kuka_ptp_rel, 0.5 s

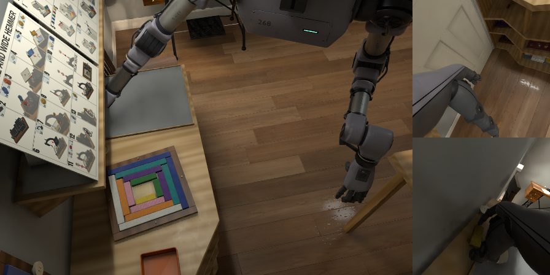R joints -4 41 34 9 -48 132, 147 -790 817, 19 -17 -97, -74 -67 -3, 38, tips 15 10 124, 24 83 126, 5 44 74, -11 40 66, -27 38 60. L joints -32 9 126 6 -80 6, 223 299 915, -38 0 -92, -92 -1 38, 96, tips 15 12 123, 26 -105 124, 5 -106 125, -16 -106 122, -40 -102 103. Torso joints 705. Base. Camera 823 38 1881, -53 -20 -82, -33 95 -3

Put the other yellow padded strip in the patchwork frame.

R: PTP_REL {A1 -0.24, A2 0.09, A3 0.27, A4 0.16, A5 -0.08, A6 0.04}
R: GRIP(31.8)
R: SET_thumb({thumb_x 0.1, thumb_y 3.9, thumb_z 0.0})
R: SET_index({index_x -0.8, index_y -4.8, index_z 0.0})
